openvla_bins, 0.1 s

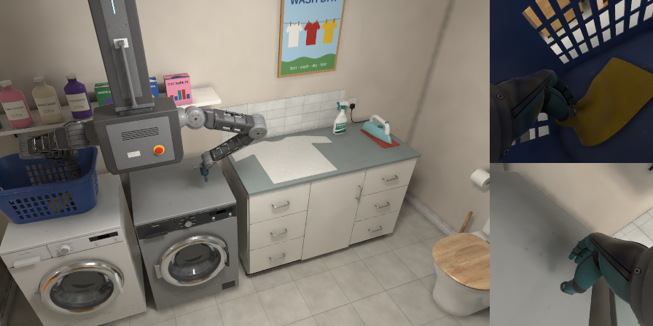R -247 86 2050, 2 82 57, -34 -53 78, 54, tips 15 12 124, 21 81 125, 4 82 125, -13 82 122. L -997 158 1996, -12 65 75, -42 -71 56, 5, tips 15 -38 123, 21 -57 125, 4 -59 125, -12 -53 121. Base. Camera 2166, -1 -83 -56

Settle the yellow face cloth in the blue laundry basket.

128 128 128 128 128 128 145 128 128 128 128 128 128 128 128 128 128 128 128 130 134 129 130 127 129 0 128 128 128 128 128 128 128 128 128 128 128 128 128 128 128
